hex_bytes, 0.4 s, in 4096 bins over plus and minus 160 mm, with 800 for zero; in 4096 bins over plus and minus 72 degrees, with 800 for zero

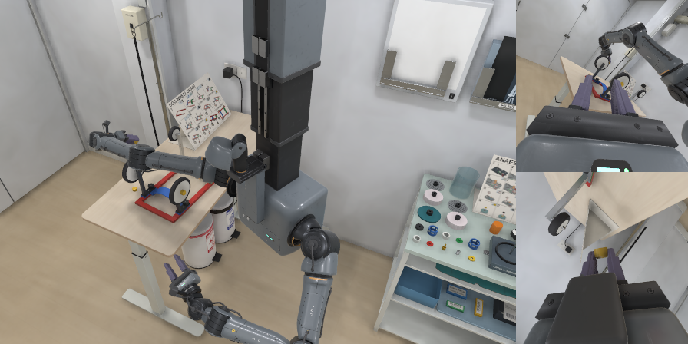R -628 1136 1546, 52 51 68, -70 72 0, 22. L -318 1160 830, -57 -14 81, 75 -49 45, 36. Base. Camera 2228, 0 66 75, 100 1 0

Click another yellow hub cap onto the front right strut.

6E75A3C508B196C5BFFFF8008008008008008009EB800800800
